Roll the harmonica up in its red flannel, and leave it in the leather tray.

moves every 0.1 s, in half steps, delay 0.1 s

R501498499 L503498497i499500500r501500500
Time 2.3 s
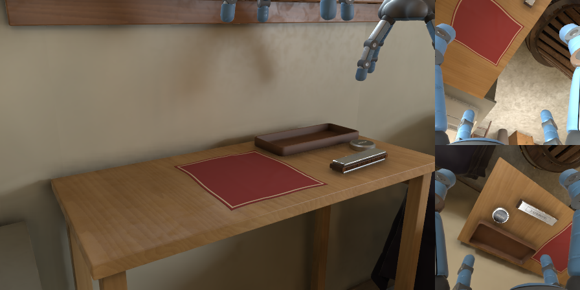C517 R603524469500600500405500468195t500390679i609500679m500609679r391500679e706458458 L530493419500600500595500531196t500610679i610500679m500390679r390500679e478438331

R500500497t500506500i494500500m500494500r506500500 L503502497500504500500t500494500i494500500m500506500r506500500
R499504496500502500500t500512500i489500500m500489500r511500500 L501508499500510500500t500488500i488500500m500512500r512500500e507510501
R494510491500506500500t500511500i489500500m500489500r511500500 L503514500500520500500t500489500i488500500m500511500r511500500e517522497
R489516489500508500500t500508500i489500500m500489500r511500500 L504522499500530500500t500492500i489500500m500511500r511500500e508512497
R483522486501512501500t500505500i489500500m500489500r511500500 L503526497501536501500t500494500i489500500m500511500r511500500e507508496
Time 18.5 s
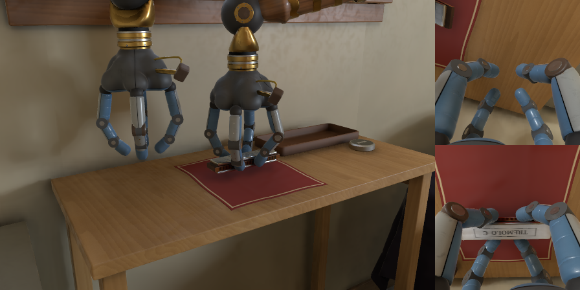C517 R512564440500600500404500528045t500467678i534498677m498531678r467502678e611460433 L464553426500600500515500401044t500532679i532500679m500469679r468500679e454446329

hold
Rr512493495
hold
R503504497i489506495m506488494r512492494
R504512499500502500500
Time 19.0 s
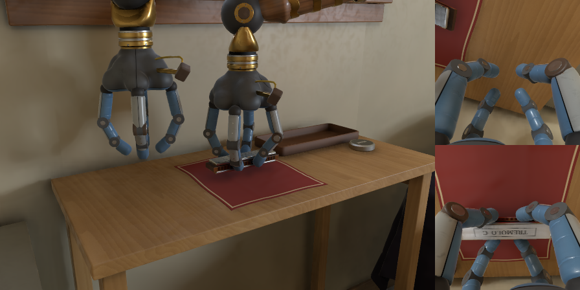C517 R511564440500600500404500528045t500466678i534498678m498531678r467502678e611460432 L464552426500600500515500401044t500532679i532500679m500469679r468500679e454446329

R507516499500504500500
R508514500t500507497i491504496m504491496r510496496
R506508500t500503499i497502499m502496499r504497499
R501502499t500499500i501500500m500501500r499500500
Rt500499500i501500500m500501500
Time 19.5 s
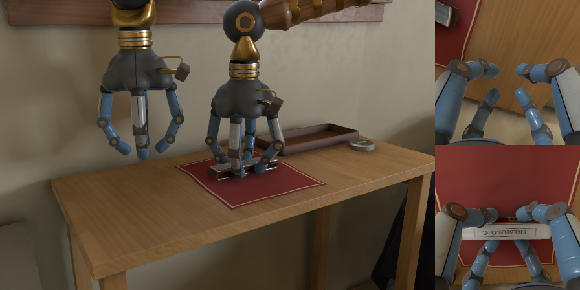C517 R512568440500600500405500530047t500465679i534498678m497532678r466502678e610460431 L464552426500600500515500401044t500532679i532500679m500469679r468500679e454446329

Rt500498500i502501500m501502500r499499500
Rt500498500i502501500m501502500r498499500
Rt500495500i505501500m501506500r495499500
Rt500492500i510502500m501510500r490498500
R504496499i508502501m501509501 L504498501
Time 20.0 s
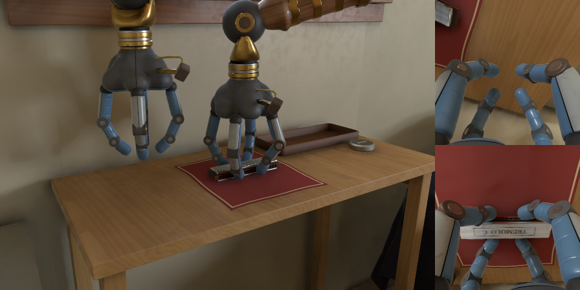C517 R512568440500600500405500530060t500459679i540499678m498539678r460501678e610460431 L464552426500600500515500401044t500532679i532500679m500469679r468500679e454446329

R504490499i504501501m501506501r495499501 L510500507
R501480499 L517502517
R501464499m501501500 L528506531
R504456510500498500500t500504500i497500500m501496500r504500500 L541512544
R507464535500486500500t500509500i491500500m501490500r509500500 L551514557
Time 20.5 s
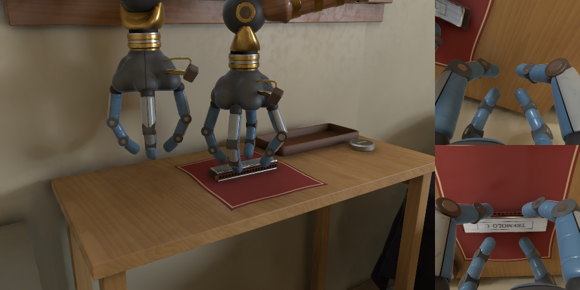C517 R512562440500600500404499530069t500456679i545500679m500544679r455500679e612461432 L468554432500600500515500401044t500532679i532500679m500469679r468500679e455448333

R513478564500472500500t500512500i488500500m500488500r512500500e494474537 L556514565
R513492581499466499500t500501500i497500499m500497499r504500499 L556516565
R515502589499464499500t500501500i499500500m500499500r501500500 L554518562
R514504588500462500500t500501500i499500500m500499500r501500500 L549522555e522522565
R513508581501464501500t500506498i493500498m500493498r507500498 L539528543
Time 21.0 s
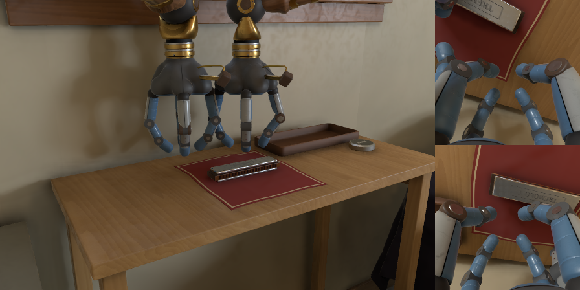C517 R515560463500600500400500498051t500465679i536500679m500535679r464500679e611453442 L484560451501600499515499401044t500532679i532500679m500469679r468500679e462458354

R510522555501476501500t500501500i500501500m500499500r501500500 L521530524
R508534528500486500500i501500500r499500500 L510532507e530526507
R504536510t500502500i497500499m500496499r504500499 L501528499e535530496
R501528501t500502501i498500501m500499501r502500501 L503522497e528524497
R503518497t500502499i497500499m500497499r503500499 L501514499e516512501
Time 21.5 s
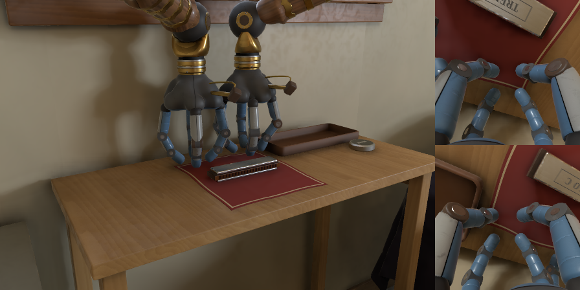C517 R516567471500600499401500485043t500468678i533500678m500531678r468500678e605450441 L486568454501600500515499401044t500532679i532500679m500468679r468500679e468463357

R504510499t500500501i502500501m500501501r499500501 L501508499
Ri500500501
Rt500499500i500500501m500499500r501500500
Rt500503499i493500498m500493498r507500498
Rt500504498r507500497
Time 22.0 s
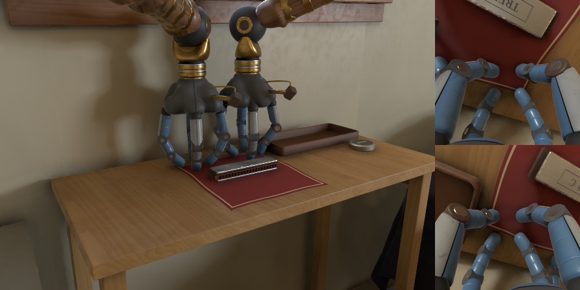C517 R516569471500600499401500485041t500469678i532500679m500530678r469500679e603450439 L486569454500600500515500401044t500532679i531500679m500468679r469500679e470464357

Rt500503499m500495498
Ri499500500r501500500
Rt500499501i501500500m499499500r499500501 Li500500501r498500501
Rt500498501i503500501m499501501r498500501
R503500497m500502501r498500501
Rm500502501r498500501 Li501500500r498500501
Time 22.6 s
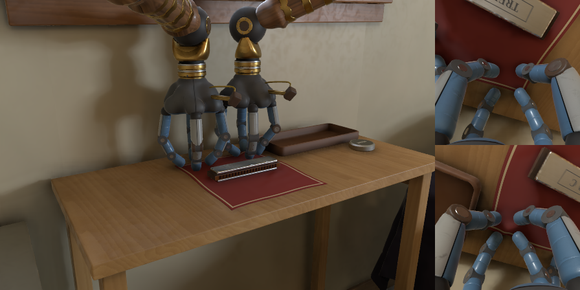C517 R516569471500600500401500485033t500473677i527500677m500525677r474500677e603450439 L486569454500600500515500401044t500532679i531500679m500468679r469500678e470464357

Rt500498502i502500501r498500501
Rt500498502m500503501 Lr497500501
Rt500500501i499500500m500499500r501500500 L504502499t500496500i496500500m500503500r502500500
R503502494t500505498i491500496m500491496r509500496 L507502499m500504500r504500500
R501502493t500510495i484500492m500484492r517500492 L508504497t500492500i492500500m500508500r508500500
R499502490t500511494i482500491m500482491r518500491 L511504497t500496500i495500500m500505500r504500500
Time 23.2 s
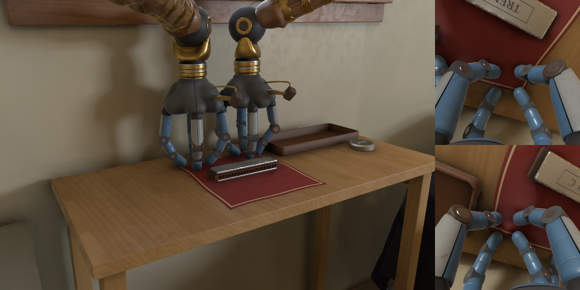C517 R516569471500600500401500485026t500476676i523500675m500521675r477500676e603450439 L487569454500600500515500401037t500528679i528500679m500471679r472500678e470464357

R497498489t500508496 L511504497t500494500i493500500m500507500r506500500
R499496487499500504500t500504499i494500498m500494498 L513502496503500497500
R500496489497500508500r505500498 L516502496504500493500t500496501i496500501m500505500r504500501
R500498489497500508500t500503499i496501499m500495498 L517502497504500493500t500496501i496500500m500505500r504500501
R499498487497500506500t500504498i495501498m500494497r506500497 L514504497504500493500t500496501i495500500m500505500r503500501
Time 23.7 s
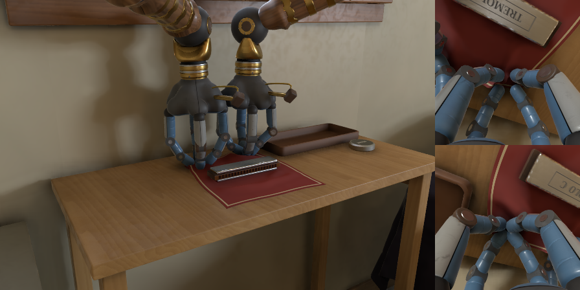C517 R515570468496600498401496486007t500484673i512499671m500511671r488500671e606452439 L489569454504600502515502401020t500519679i520500679m500480679r480500678e471465355

R497498489497500506500t500504499r507500497 L514504497504500493500t500495500i494500500m500505500r504500501
R497498489497500508500m500494497 L514504497503500492500t500496500i495500500m500506500r504500501
R499498490497500508500t500505499i495501498m500493497 L514504497503500492500t500496501i494500500m500506500r504500501
R500498492497500506500i494501497r508500496 L514504497503500494500t500496500i494500499m500506499r503500500
Rt500506497i493501497m500492496r509500496 Lt500495500i492501499m500507499r504500501
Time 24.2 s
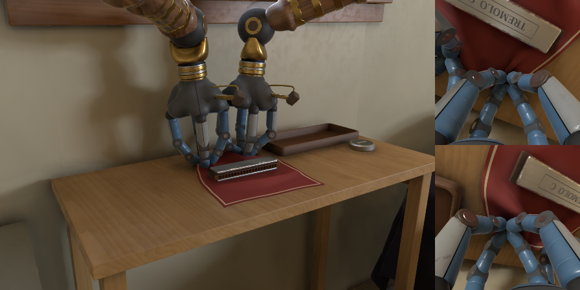C517 R513570466489599494402489486005t500485674i511499671m500510672r489500672e611455439 L492569453510599506516504401006t500512679i515499681m499486680r488499679e471465351

Rm500491496 Lt500500499i496501498m501508499r505501500
Rt500506497i492501496m500491495r510500495 Lt500500499m501503498r503501500
R503498497 L508506497t500492496i486501493m501511493r508500495
R504492496m500490495 L509500494t500485493i477500488m501519488r516499490
R504484493t500507496r510500494 L509492492t500481490i470500482m501527483r522500485
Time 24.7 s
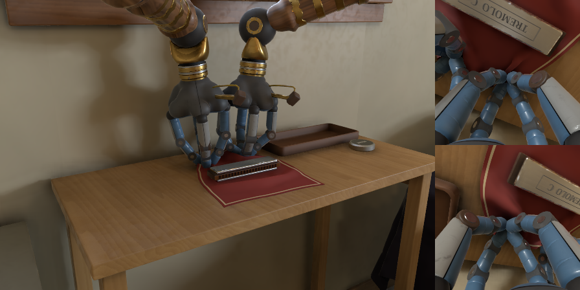C517 R514569465489599494402488486004t500486674i510499672m500510673r489500673e611455439 L492569453511599506516505401004t500511680i514499681m499488680r490500679e472466351

R506476492i492501495m500490494 L509480489t500482489
R509470486i491501495m500490494r511500494 L510472487
R511466483e524500513 L511468483
R513466479 L513468479
R511470477 L514472477e487490487
